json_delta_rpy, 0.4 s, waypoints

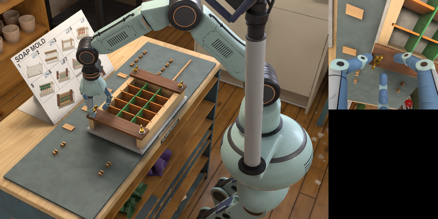R 497 247 119, 0 -1 -100, -98 19 0, 47, tips 0 -32 147, 27 16 146, -27 16 146. Base. Camera -287 1176 1168, 35 -66 -66, -88 -48 1

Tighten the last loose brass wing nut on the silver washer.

{"arm": {"position": {"x": -26.0, "y": -10.5, "z": -0.6}, "rotation": {"roll": 0.0, "pitch": 0.1, "yaw": 0.0}, "thumb": {"thumb_x": 0.0, "thumb_y": 0.2, "thumb_z": 0.0}, "index": {"index_x": 0.8, "index_y": 0.0, "index_z": -0.1}, "middle": {"middle_x": -0.1, "middle_y": 0.0, "middle_z": -0.1}}, "base": {"forward": 0.0, "left": 0.1, "turn_left": 0.0}}
